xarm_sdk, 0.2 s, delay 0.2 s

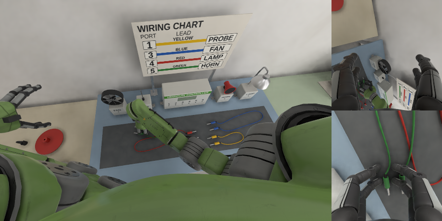R 376 80 15, 0 -1 -100, -95 30 0, 22, tips 18 -19 146, 18 19 146, -18 19 146, -18 -19 146. L 396 440 348, 70 -11 -71, 69 -15 71, 126, tips 18 74 147, 18 -74 147, -18 -74 147, -18 74 147. Base. Head -9 63. Camera 94 -8 772, 45 -7 -89, -15 -99 0
right.set_servo_cartesian([376.0, 79.5, 14.6, -179.7, -0.2, -107.3])
right.set_gripper_position(151)
right.move_thumb(18.4, -19.3, 146.4)
right.move_index(18.4, 19.1, 146.3)
right.move_middle(-18.4, 19.0, 146.2)
right.move_ring(-18.4, -19.3, 146.3)
left.set_servo_cartesian([396.2, 439.7, 348.4, 134.9, -1.4, 79.5])
left.set_gripper_position(850)
left.move_thumb(18.4, 74.0, 146.6)
left.move_index(18.4, -74.1, 146.5)
left.move_middle(-18.4, -74.1, 146.5)
left.move_ring(-18.4, 74.1, 146.5)
base.move(0.0, 0.0, 0.0)
head.move(-8.5, 62.9)

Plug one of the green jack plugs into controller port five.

right.set_servo_cartesian([377.4, 78.4, 13.1, -179.8, -0.2, -105.7])
right.set_gripper_position(161)
right.move_thumb(18.4, -19.8, 147.0)
right.move_index(18.4, 20.0, 146.5)
right.move_middle(-18.4, 19.9, 146.8)
right.move_ring(-18.4, -19.9, 146.9)
left.set_servo_cartesian([396.5, 439.9, 348.3, 134.9, -1.4, 79.5])
base.move(0.1, 0.1, 0.0)
